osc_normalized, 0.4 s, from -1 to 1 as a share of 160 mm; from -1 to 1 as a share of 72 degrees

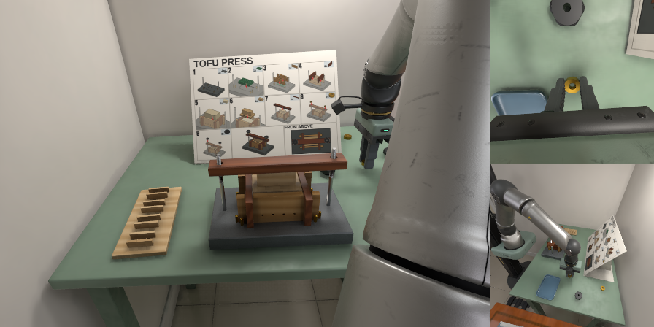R 582 -211 794, 0 0 -100, 100 0 0, 21. Base. Camera -23 82 1156, 87 2 -50, -1 -100 -6

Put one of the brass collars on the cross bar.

[-0.001, 0.008, 0.013, 0.000, 0.000, 0.000, 1.00, 0.000, 0.000, 0.000]
